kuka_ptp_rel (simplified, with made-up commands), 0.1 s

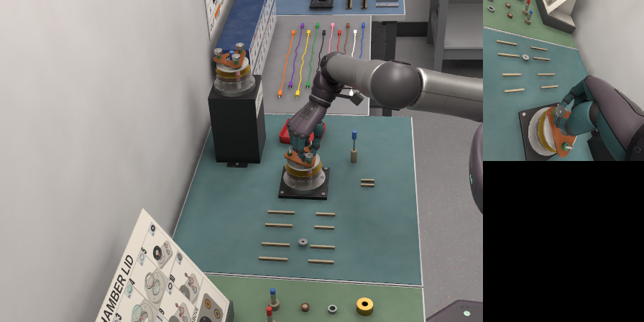R joints -30 66 -71 100 102 87 -121, 553 -25 124, 0 0 -100, 62 79 0, 8, tips 14 30 125, 15 62 126, 6 44 70, -10 41 63, -21 40 56. Torso joints 753. Base. Camera 307 1378 1180, 23 -77 -60, -97 -23 -8

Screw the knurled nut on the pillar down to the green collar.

GRIP(14.1)
SET_thumb({thumb_x -1.5, thumb_y -0.3, thumb_z 0.0})
